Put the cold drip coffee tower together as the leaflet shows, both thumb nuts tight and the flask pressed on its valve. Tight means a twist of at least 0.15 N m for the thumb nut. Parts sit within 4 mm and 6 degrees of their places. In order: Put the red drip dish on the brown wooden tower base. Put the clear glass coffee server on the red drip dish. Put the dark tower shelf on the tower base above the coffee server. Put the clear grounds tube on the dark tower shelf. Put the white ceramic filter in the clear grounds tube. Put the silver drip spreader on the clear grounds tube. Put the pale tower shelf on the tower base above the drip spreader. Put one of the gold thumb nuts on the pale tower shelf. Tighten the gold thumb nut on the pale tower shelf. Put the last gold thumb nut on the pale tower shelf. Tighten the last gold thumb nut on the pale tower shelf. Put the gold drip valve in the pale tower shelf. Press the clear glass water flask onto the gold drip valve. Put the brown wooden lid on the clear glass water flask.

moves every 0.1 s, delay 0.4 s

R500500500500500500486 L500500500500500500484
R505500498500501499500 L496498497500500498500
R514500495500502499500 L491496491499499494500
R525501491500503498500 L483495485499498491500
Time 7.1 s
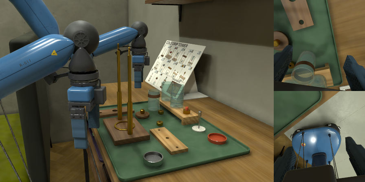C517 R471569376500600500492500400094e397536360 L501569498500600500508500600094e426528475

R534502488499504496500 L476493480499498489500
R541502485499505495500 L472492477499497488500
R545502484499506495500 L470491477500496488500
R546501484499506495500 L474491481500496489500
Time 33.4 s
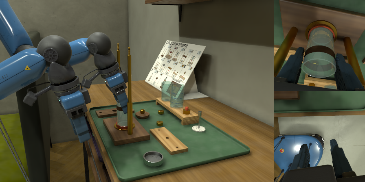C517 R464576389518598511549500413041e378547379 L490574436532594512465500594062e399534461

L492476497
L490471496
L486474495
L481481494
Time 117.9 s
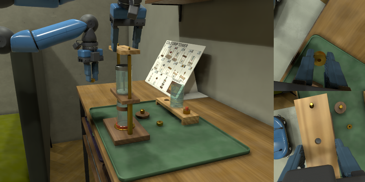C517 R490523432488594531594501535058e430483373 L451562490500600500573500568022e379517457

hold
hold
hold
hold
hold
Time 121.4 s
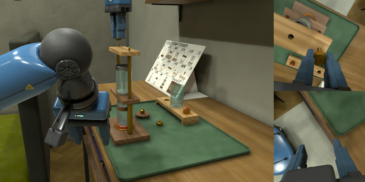C517 R474568361504588548599501490051e394539330 L484516450500600500442500581022e406474441

hold
hold
hold
hold
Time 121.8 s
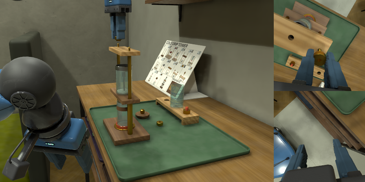C517 R467575354510589545598500479051e384543328 L484516450500600499442500581022e406474441

L499501499
L498503499
L499504499
L500504500
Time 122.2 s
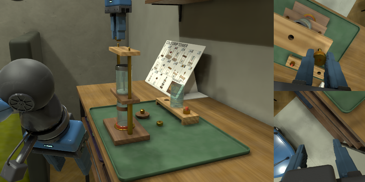C517 R468576355509589545598500480051e384543328 L484516450500600499442500581022e406474441

L500503500
L500502500
hold
L500500501
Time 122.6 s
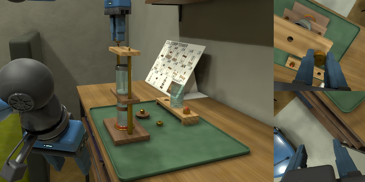C517 R468575355509589545598500480051e384543328 L484518450500600499442500581022e406475440

hold
L499500500
hold
L499500499
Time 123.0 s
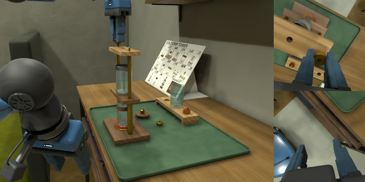C517 R468575355509589545598500480051e384543328 L484518450500600499442500581022e406475441

L499499499
L499499499
L500499499
L501500499
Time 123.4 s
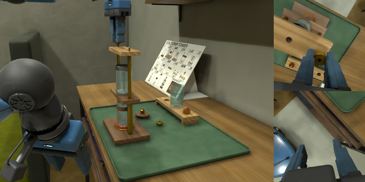C517 R468575355509589545598500480051e384543328 L483518450500600499442500581022e406476441

hold
L500500500
L500501500
L500503500
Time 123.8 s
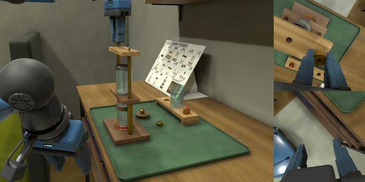C517 R468575355509589545598500480051e384543328 L483518450500600499442500581022e406476440

L499504500
L499503500
L500501500
hold
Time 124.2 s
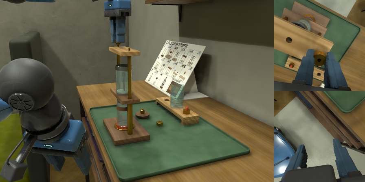C517 R468575355509589545598500480051e384543328 L483519450500600499442500581022e406476440

hold
L500501500500521500500
L499501500500542500500
L500501500500548500500
